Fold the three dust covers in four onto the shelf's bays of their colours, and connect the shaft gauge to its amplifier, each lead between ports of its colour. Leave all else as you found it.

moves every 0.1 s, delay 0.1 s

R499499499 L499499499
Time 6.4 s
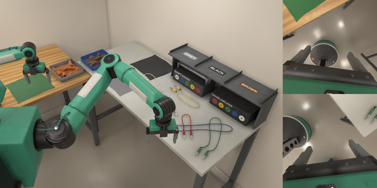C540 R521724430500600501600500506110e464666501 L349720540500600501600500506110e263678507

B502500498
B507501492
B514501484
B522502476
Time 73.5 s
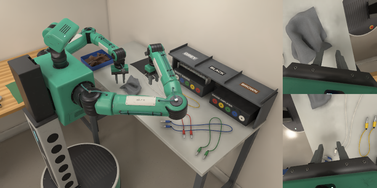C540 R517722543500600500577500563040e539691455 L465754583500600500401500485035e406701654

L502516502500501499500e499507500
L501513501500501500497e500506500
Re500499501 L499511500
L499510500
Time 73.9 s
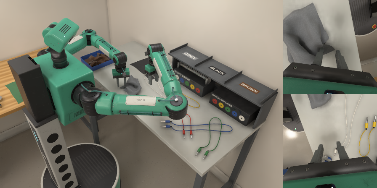C540 R517722543500600500577500563040e539691455 L467762584500600500401500487032e406704654

L499506500
L499504500
L499504500
R499499501 L498503500500500500500
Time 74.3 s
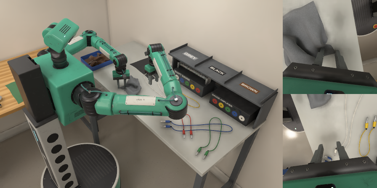C540 R517722543500600500577500563040e539690455 L467764584500600500401500487032e406706654

hold
hold
L498503500500500501494
hold
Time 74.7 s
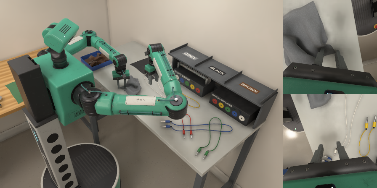C540 R517722544500600500577500563040e539690455 L467764584501600500401501487032e405706654

R499499500
hold
L498503500500500501494
hold
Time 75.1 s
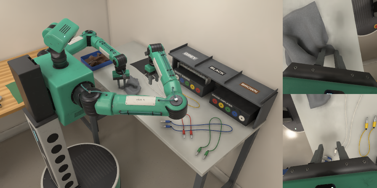C540 R517722543500600500577500563040e539690455 L467764584501600501401501487020e406706654

L498503500499500501494
hold
L497503500500500501493
L498503500500500501493
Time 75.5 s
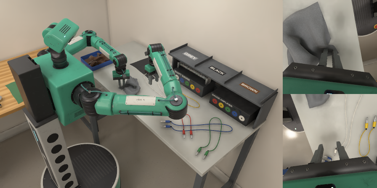C540 R517722543500600500577500563040e539690455 L467764584501600500401501487006e405706654

L498503499500500501495
hold
hold
hold
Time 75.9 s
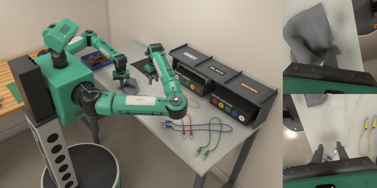C540 R517722544500600500577500563040e539690455 L467764584501600500401501487000e406706654

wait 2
L497502500
L497500500
L498498500
L498495500500500500510
L498493500500500500507
L498492500500500500519
L497493501500500499500
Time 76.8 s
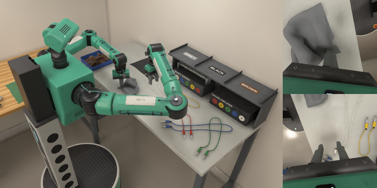C540 R517722544500600500577500563040e539690455 L467762584500600500401500487000e405705654

L496494501500500498528
L496496501
L497497501500500499500
hold
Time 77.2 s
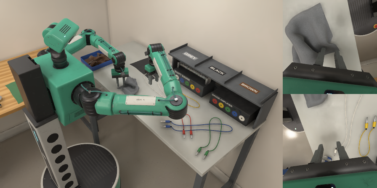C540 R517722544500600500577500563040e539690455 L466760584502600500401502487028e404704654

hold
hold
L499501500
L499502500
L499505500
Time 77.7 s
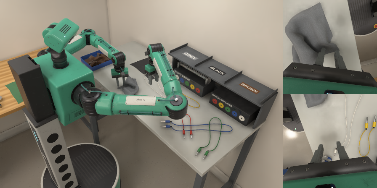C540 R517722544500600500577500563040e539690455 L466761584502600500401502487028e404704655

L499507500
L499508500
L499507500
L499505500
